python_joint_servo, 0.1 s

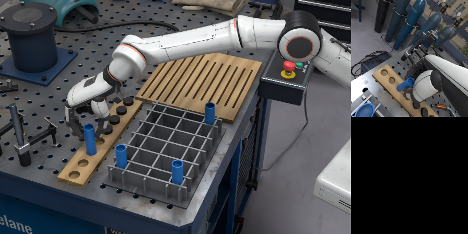R joints -33 50 57 -13 42 -7, 753 467 93, 0 0 -100, 86 51 0, 25, tips 22 42 177, 34 90 178, 9 85 178, -14 57 94, -30 55 84. Torso joints 542. Base. Camera -189 1246 1129, 49 -60 -63, -78 -63 0
arm.servo_j([-0.573, 0.867, 0.993, -0.232, 0.739, -0.126])
arm.gripper.move(0.025)
arm.move_thumb(0.022, 0.042, 0.177)
arm.move_index(0.034, 0.090, 0.178)
arm.move_middle(0.009, 0.085, 0.178)
arm.move_ring(-0.014, 0.057, 0.094)
arm.move_little(-0.030, 0.055, 0.084)
torso.move(0.542)
base.move(0.000, 0.000, 0.000)

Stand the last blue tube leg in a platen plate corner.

arm.gripper.move(0.007)
arm.move_thumb(0.023, 0.054, 0.174)
arm.move_index(0.033, 0.084, 0.176)
arm.move_middle(0.008, 0.083, 0.176)
arm.move_ring(-0.014, 0.057, 0.090)
arm.move_little(-0.030, 0.056, 0.081)
